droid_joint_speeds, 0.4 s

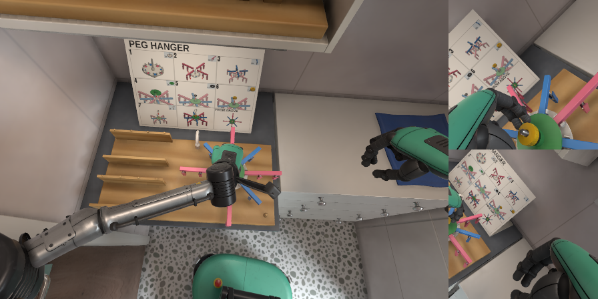R joints 108 49 -89 115 -97 68 -139, 450 -67 361, -1 0 -100, 86 50 0, 10, tips 15 34 124, 24 59 125, 7 59 125, -10 40 66, -21 39 59. L joints 89 64 -106 120 45 -59 71, 462 199 148, -1 0 -100, -100 2 1, 34, tips 14 -23 124, 24 -72 126, 7 -71 125, -10 -42 60, -22 -41 55. Torso joints 398. Base. Camera 256 215 747, 40 2 -92, 18 -98 6

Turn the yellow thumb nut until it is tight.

[0.00, 0.00, 0.00, 0.00, 0.00, 0.00, 0.00, 0.90, 0.000, 0.000, 0.000, 0.000, 0.000, 0.000, 0.000, 0.000, 0.000, 0.000, 0.000, 0.000, 0.000, 0.000, 0.000, -0.13, -0.69, 0.18, -0.34, 0.18, -1.42, 1.83, 0.65, 0.002, 0.003, 0.001, 0.000, 0.000, 0.000, 0.000, 0.000, 0.000, 0.000, 0.000, 0.007, 0.002, 0.003, 0.009, 0.000, 0.000, 0.000, 0.000]
